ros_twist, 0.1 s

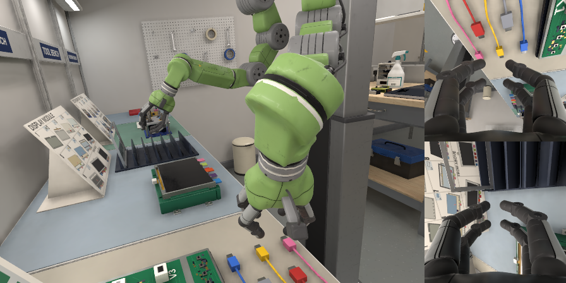R 551 -146 160, 59 -15 -80, -81 -1 -59, 14, tips 18 -15 146, 18 15 147, -18 16 147, -18 -16 147. L 339 459 99, -9 -44 -90, 98 -21 0, 31, tips 18 23 146, 18 -23 146, -18 -23 146, -18 22 146. Base. Camera 494 805 371, -18 -94 -30, -97 22 -10

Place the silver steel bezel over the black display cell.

right_twist: {linear: {x: 0.165, y: -0.166, z: 0.038}, angular: {x: 0.14, y: 0.45, z: 0.16}}
right_gripper: {position: 0.015}
right_thumb: {thumb_x: 0.000, thumb_y: 0.000, thumb_z: 0.000}
right_index: {index_x: 0.000, index_y: 0.000, index_z: 0.000}
right_middle: {middle_x: 0.000, middle_y: 0.000, middle_z: 0.000}
right_ring: {ring_x: 0.000, ring_y: 0.000, ring_z: 0.000}
left_twist: {linear: {x: 0.000, y: 0.000, z: 0.000}, angular: {x: 0.00, y: 0.00, z: 0.00}}
left_gripper: {position: 0.031}
left_thumb: {thumb_x: 0.000, thumb_y: 0.000, thumb_z: 0.000}
left_index: {index_x: 0.000, index_y: 0.000, index_z: 0.000}
left_middle: {middle_x: 0.000, middle_y: 0.000, middle_z: 0.000}
left_ring: {ring_x: 0.000, ring_y: 0.000, ring_z: 0.000}
cmd_vel: {linear: {x: 0.000, y: 0.000}, angular: {z: 0.00}}
